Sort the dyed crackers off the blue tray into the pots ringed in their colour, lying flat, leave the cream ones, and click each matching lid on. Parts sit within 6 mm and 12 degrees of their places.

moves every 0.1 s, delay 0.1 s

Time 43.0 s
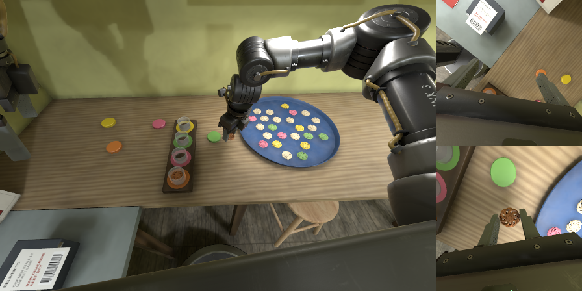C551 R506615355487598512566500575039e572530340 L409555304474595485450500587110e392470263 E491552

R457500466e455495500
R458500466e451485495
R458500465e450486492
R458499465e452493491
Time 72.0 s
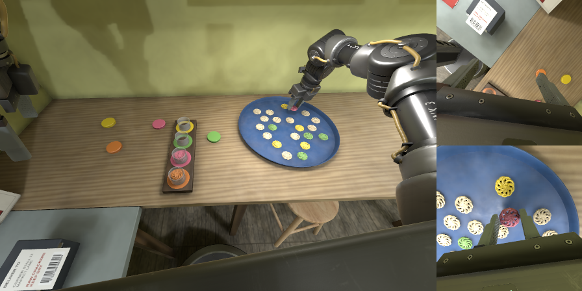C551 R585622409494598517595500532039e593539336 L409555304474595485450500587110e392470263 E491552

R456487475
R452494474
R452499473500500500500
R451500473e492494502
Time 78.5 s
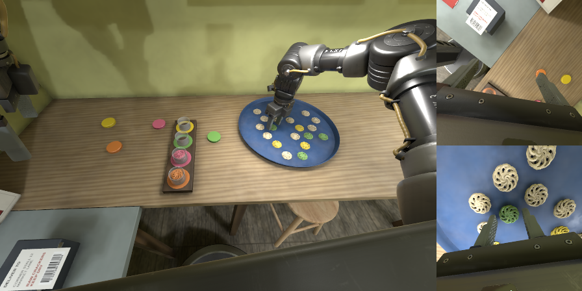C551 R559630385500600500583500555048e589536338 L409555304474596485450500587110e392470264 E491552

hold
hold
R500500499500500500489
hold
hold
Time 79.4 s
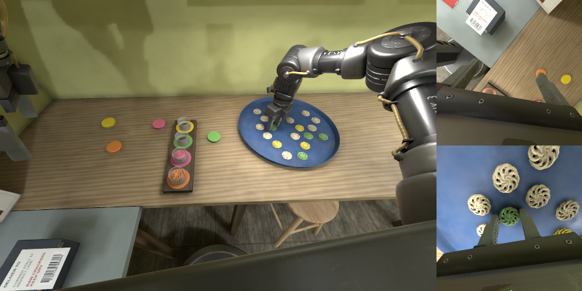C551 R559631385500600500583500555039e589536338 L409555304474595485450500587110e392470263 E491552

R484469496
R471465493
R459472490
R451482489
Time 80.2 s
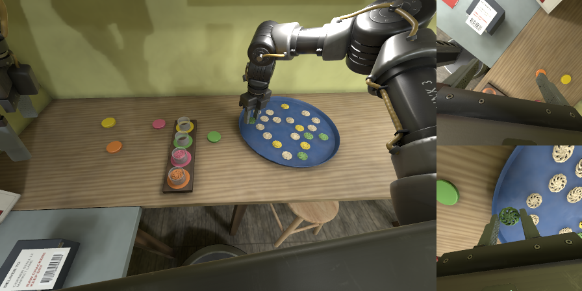C551 R528615378500600500583500555039e574527339 L409555304474595485450500587110e392470263 E491552

R446500487e457500502
R445499487e456502500
R446500487
R446500487
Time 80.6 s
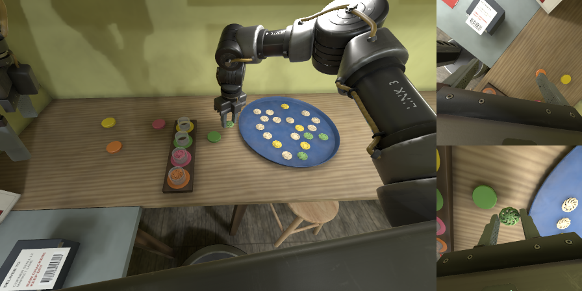C551 R505615372500600500583500555039e557527340 L409555304474595485450500587110e393470263 E491552

R446500487e451501492
R446500487e447496487
R445500487
R446500487
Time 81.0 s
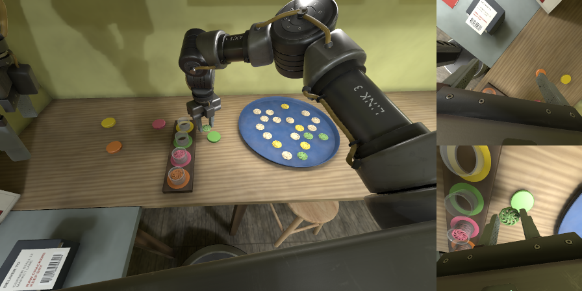C551 R485615367500600499583500555039e535527337 L409555304474595485450500587110e392470263 E491552

R452502488
R461504490
R474507494
R485508497
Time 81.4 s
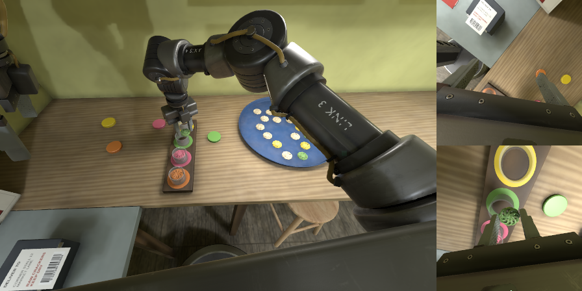C551 R464616362500600499583500555039e515530329 L409555304474596485450500587110e393470263 E491552

R494506499
hold
hold
hold
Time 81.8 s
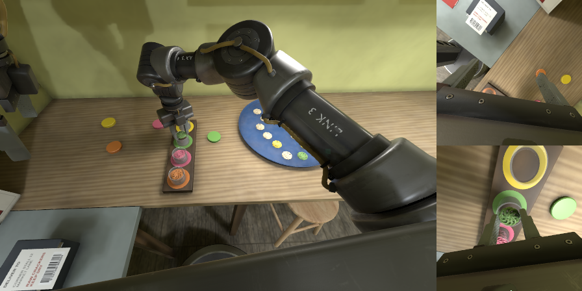C551 R461618362500600500583500555039e511533327 L409555304474595485450500587110e392470263 E491552

R500499500500500500509
hold
hold
hold
R502499500
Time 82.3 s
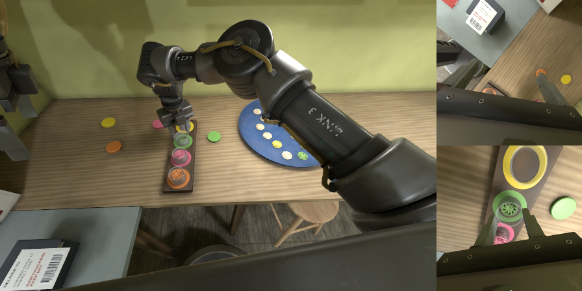C551 R461618362500600500583500555048e511533327 L409555304474596485450500587110e392470263 E491552

R508494499
R517490498
R531491496
R543496494
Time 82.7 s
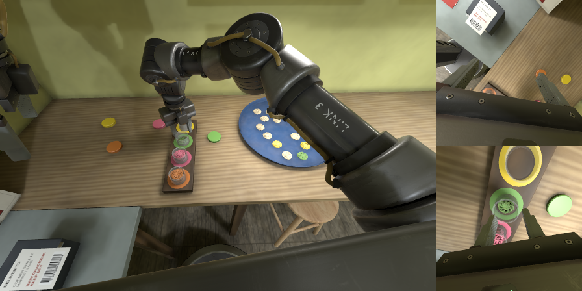C551 R465616361500600500583500555048e516530329 L409555304475596485450500587110e393470263 E491552

R550499493
R552500493
R552499493
R553499492
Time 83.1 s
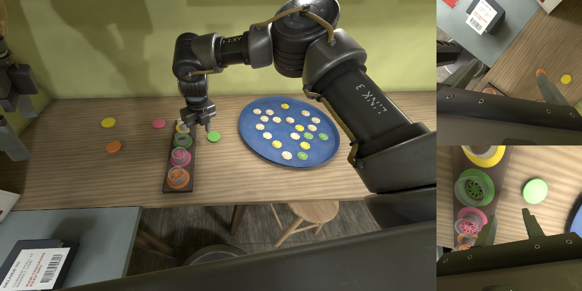C551 R484615359500600500583500555048e538526337 L409555304474596485450500587110e392470263 E491552

R553500492
R553500493e550494501
R553500493
R552500493
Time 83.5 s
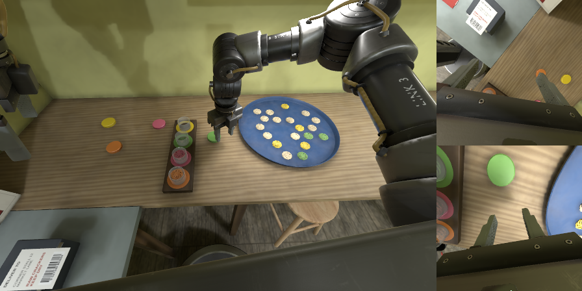C551 R506615356500600500583500555048e561524340 L409555304475596485450500587110e392470263 E491552

R552500493
R552499493
R553500492
R553500493e547498484
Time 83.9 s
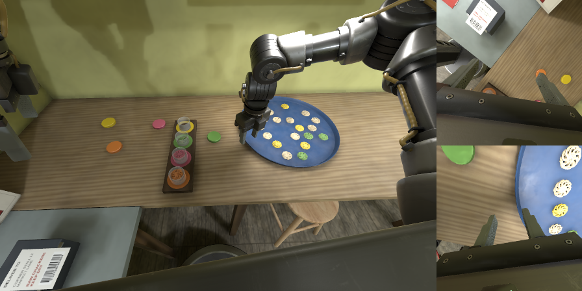C551 R528615353500600500583500555048e583524337 L409555304475596485450500587110e392470263 E491552

R552500493
R552499493
R552501492
R553503493
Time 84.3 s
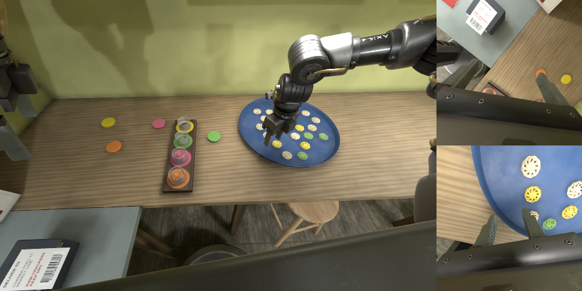C551 R547615350500600500583500555048e603524329 L409554304475596485450500587110e392470263 E491552

R552508493
R549512493e536509475
R541519494
R530522496
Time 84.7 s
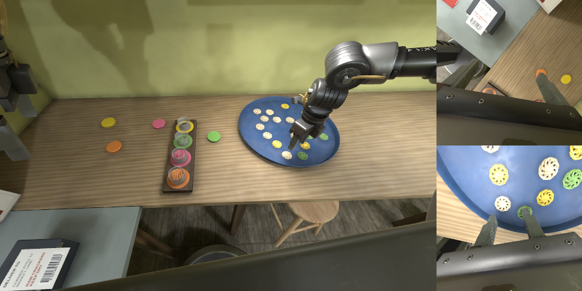C551 R572618347500600500583501555048e621527318 L409555304474596485450500587110e392470263 E491552

R517521498
R507516499
R502508500
R500503500
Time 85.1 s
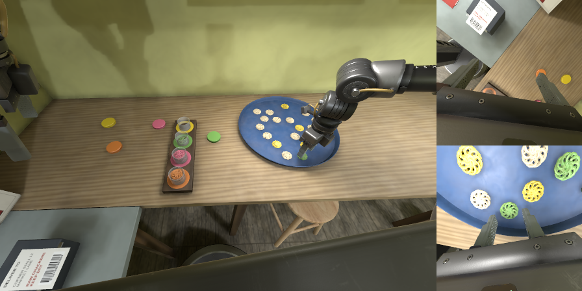C551 R581627345500600499583500555048e626533315 L409555304474595485450500587110e392470263 E491552

hold
hold
R499504500
R499509500
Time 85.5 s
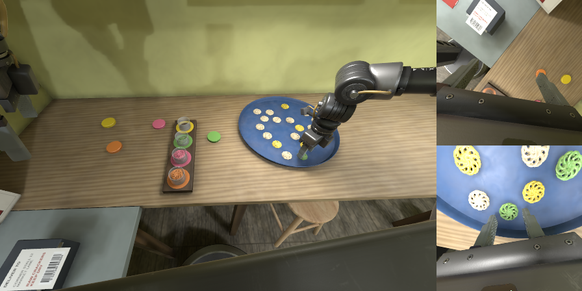C551 R581628345500600500583500555048e626533315 L409555304474596485450500587110e392470263 E491552

R500511500
R500509500
R499505500501500500500
hold
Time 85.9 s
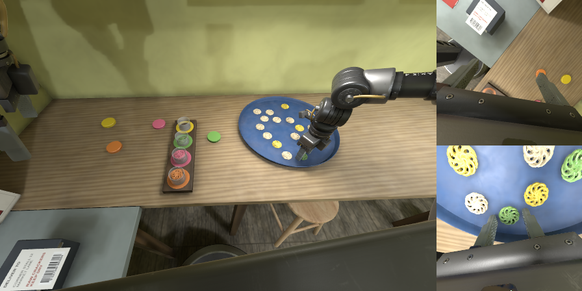C551 R580632345500600500583500555048e626536316 L409555304474595485450500587110e392470263 E491552

R500500500
hold
R500500500500500500488
hold
hold
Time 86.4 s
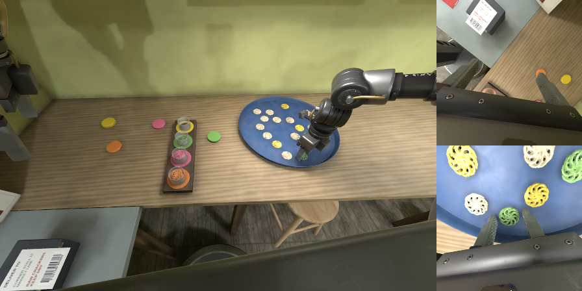C551 R580632346500600500583500555048e626536316 L409555304474595485450500587110e392470263 E491552

hold
R500498500
R498489500
R495479500
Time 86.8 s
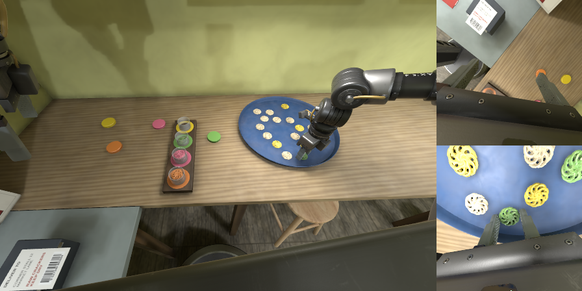C551 R580631346500600500583500555039e626536316 L409555304474595485450500587110e392470263 E491552

R485469502
R473466503e480475511
R460472505
R452481507
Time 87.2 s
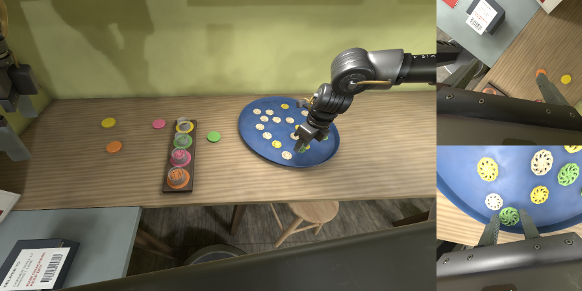C551 R572619347500600501583500555039e622529317 L409555304474595485450500587110e392470264 E491552

R448490507
R447496507
R446499507
R446500507e451498522
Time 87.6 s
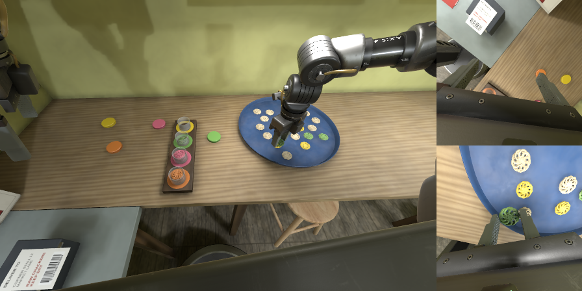C551 R550615349500600500583499555039e605524328 L409555304474595485450500587110e392470263 E491552

R446500507e451496518
R446500507
R446500507
R446500507
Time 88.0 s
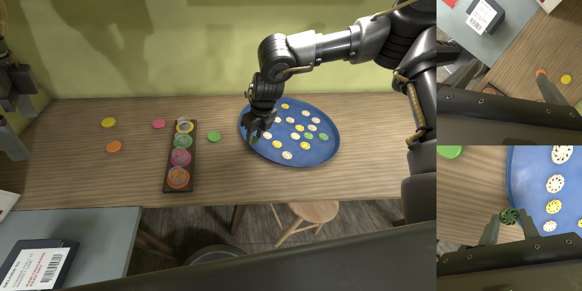C551 R528615353501600500583500555039e584523336 L409555304474595485450500587110e393470263 E491552

R447500507
R447500507
R447500507
R447500507
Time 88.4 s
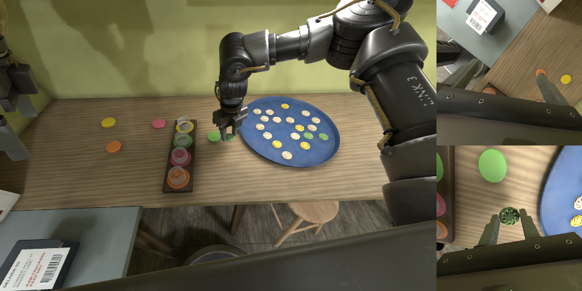C551 R508615355500600500583500555039e562524340 L409555304474595485450500587110e392470263 E491552

R446500507
R446500507e444502490
R447500507
R448499507
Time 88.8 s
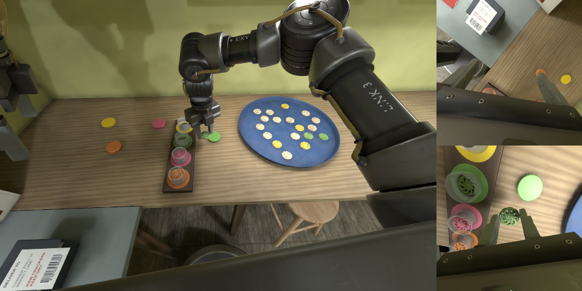C551 R482615359501600500583500555039e539526337 L409555304474595485450500587110e393470263 E491552

R453501506
R461503506
R474507504
R485509502
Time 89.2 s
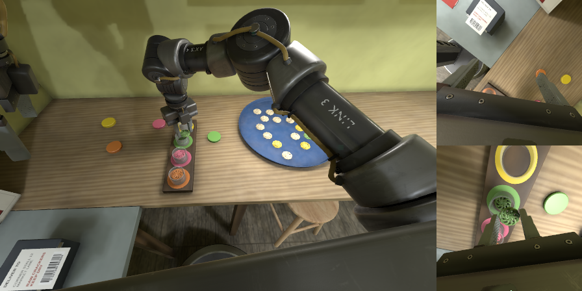C551 R464616361500600500583500555039e516530329 L409555304474595485450500587110e393470263 E491552

R494506501
R499502501
hold
hold
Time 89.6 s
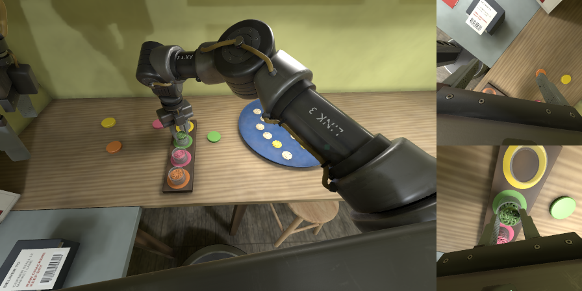C551 R461618362500600500583500555039e511533327 L409555304474595485450500587110e392470263 E491552

R500500500500500500509
hold
hold
hold
R502499499
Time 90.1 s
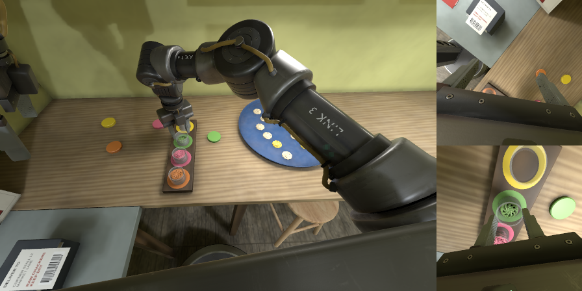C551 R461618362500600500583500555048e511533327 L409555304474596485450500587110e392470263 E491552

R508495500
R518490502
R533492503
R545496504
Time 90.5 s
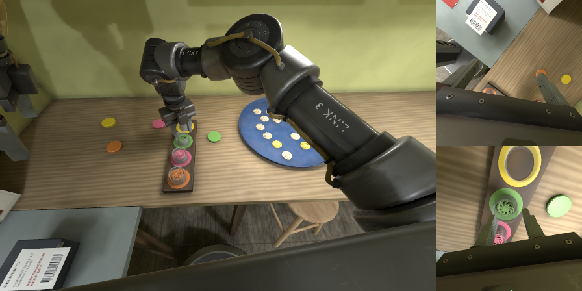C551 R465616362500600500583499555048e516531329 L409555304475596485450500587110e393470263 E491552

R551499504
R554500504
R553500503
R554499504499500500500
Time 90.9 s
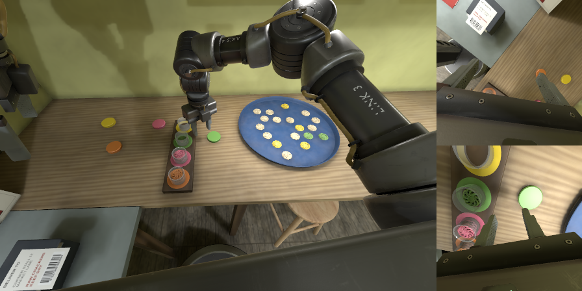C551 R485615363500600501583500555048e537527337 L409555304474596485450500587110e392470263 E491552

R554499504
R554500504e549494502
R553500504e547494499
R553500504e546497497
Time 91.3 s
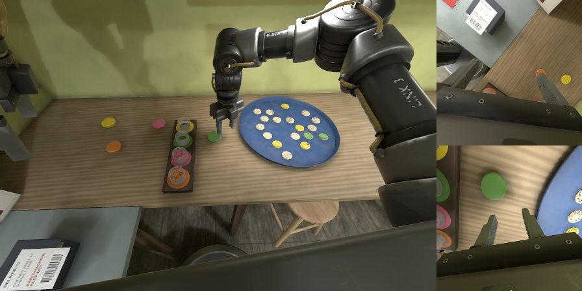C551 R508615365500600500583500555048e560525340 L409555304475596485450500587110e392470263 E491552

R554500504e546497494
R554500504
R553499504
R554500504
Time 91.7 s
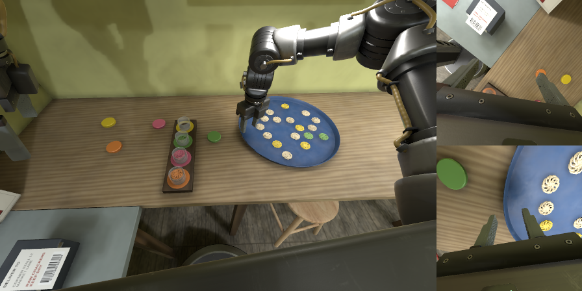C551 R530615367500600500583500555048e579523337 L409554304475596485450500587110e392470263 E491552

R553500504
R554500504
R553500504
R554500504e533499484
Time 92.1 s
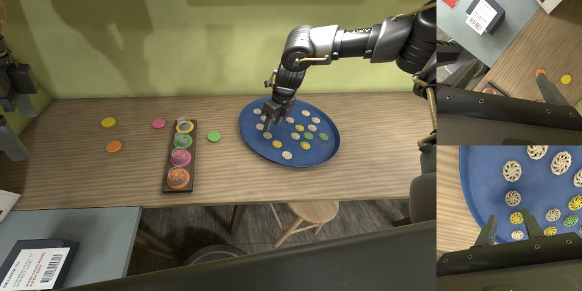C551 R553615369500600500583500555048e597524332 L409554304475596485450500587110e392470263 E491552

R554501504e531499483
R554503504
R553507504
R550512504
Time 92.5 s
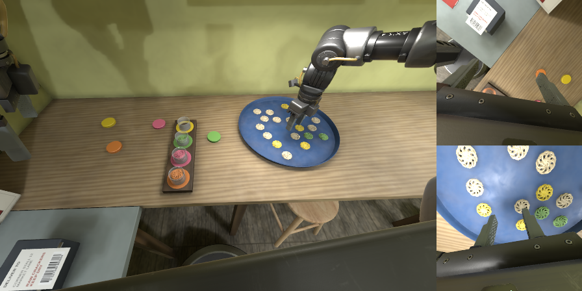C551 R576616370500600500583500555048e611524325 L409555304475596485450500587110e392470263 E491552

R542519503
R531522502e513518495
R517520501e508517498
R507516501e504513500
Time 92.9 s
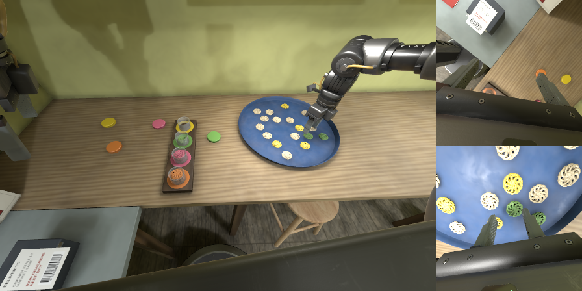C551 R593623372500600499583501555048e618530321 L409554304474596485450500587110e392470263 E491552

R502509501
R500503500
hold
hold
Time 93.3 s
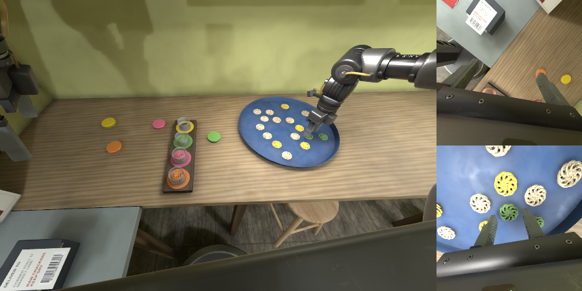C551 R595628372500600500583500555048e619534321 L409555304474595485450500587110e392470263 E491552

R500504500
R500509500
R500511500
R500509500
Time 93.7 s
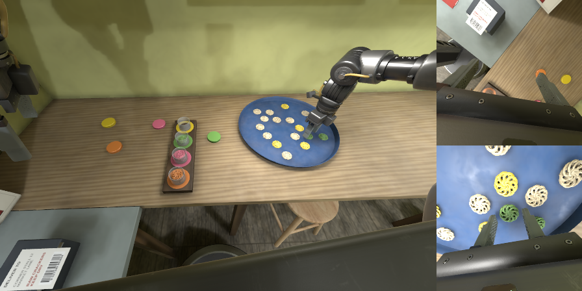C551 R595629372500600500583500555048e619535322 L409555304474596485450500587110e392470264 E491552

R500505500
hold
hold
hold
R500500500500500500489
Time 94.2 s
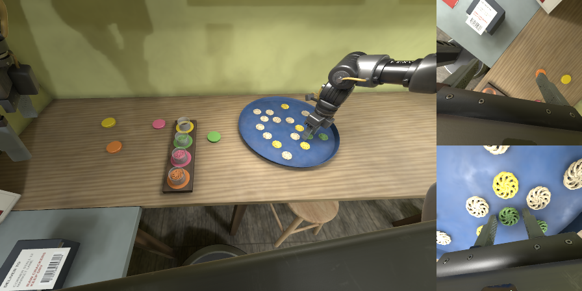C551 R595632372500600500583500555048e619536322 L409555304474596485450500587110e392470264 E491552

hold
hold
hold
R499494499
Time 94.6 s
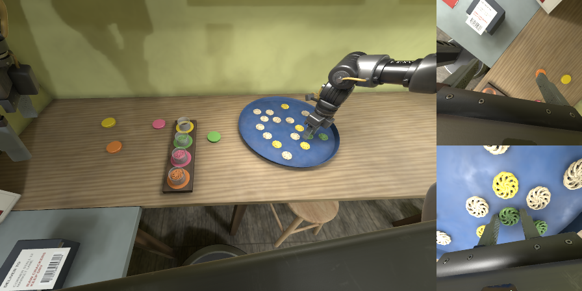C551 R595632372500600500583500555039e619536322 L409555304474595485450500587110e392470263 E491552

R497484499
R489473499
R478466498
R465468498
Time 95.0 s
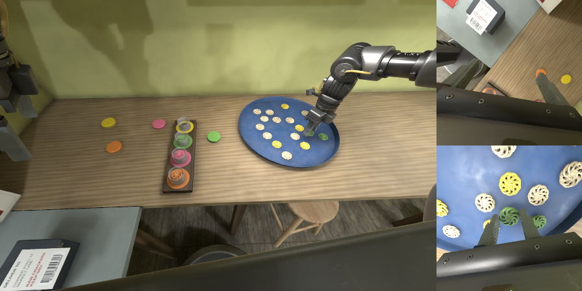C551 R592624371500600500583500555039e619533321 L409555304474595485450500587110e392470263 E491552

R454477497
R448487496e475488514
R446494496
R445497496
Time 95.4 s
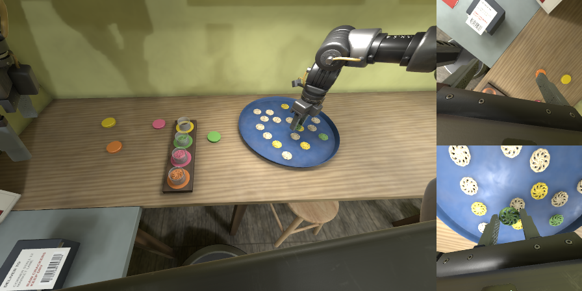C551 R573616370500600500583500555039e612527325 L409555304474595485450500587110e392470264 E491552

R445500495
R445500495
R445500496
R445500496e459498514
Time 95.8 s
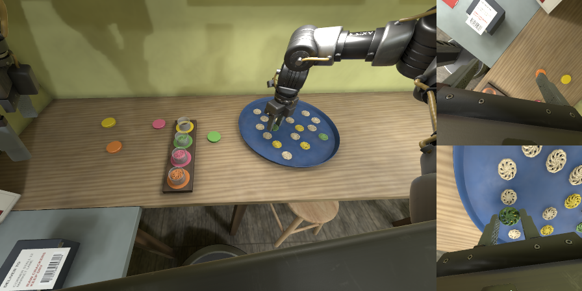C551 R550615368500600500583500555039e597526333 L409555304474595485450500587110e392470263 E491552

R445500495e458497512
R445499495
R445500496
R445500496e450494505
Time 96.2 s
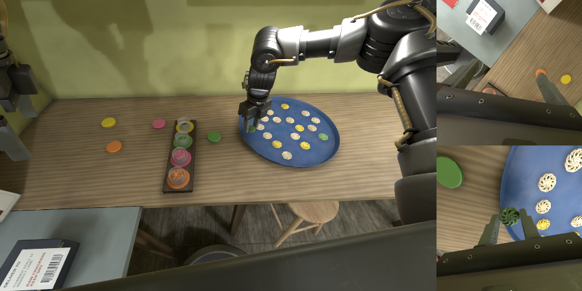C551 R529615367500600500583500555039e579526338 L409555304474595485450500587110e392470263 E491552

R446500496e449493502
R446499495e450498500
R445500495e449503498
R445500496
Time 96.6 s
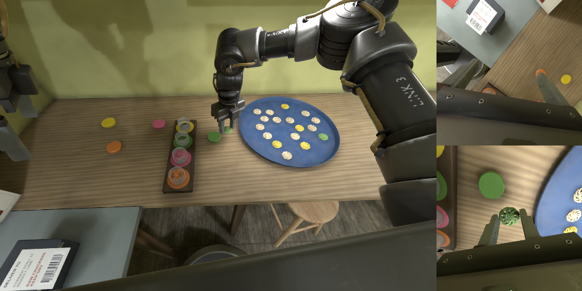C551 R503615365500600500583500555039e558524340 L409555304474595485450500587110e392470264 E491552

R445500496
R445500495
R446500495
R448501496
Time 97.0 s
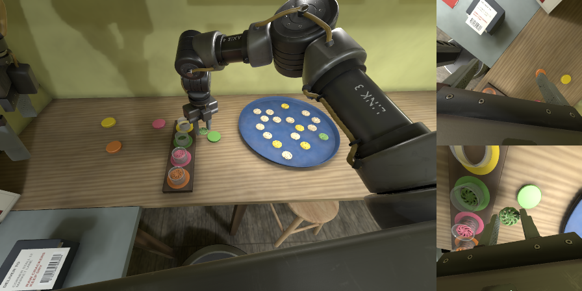C551 R480615363500600499583500555039e535526336 L409554304474595485450500587110e393470263 E491552

R454502497
R466505498
R479508499
R490508500
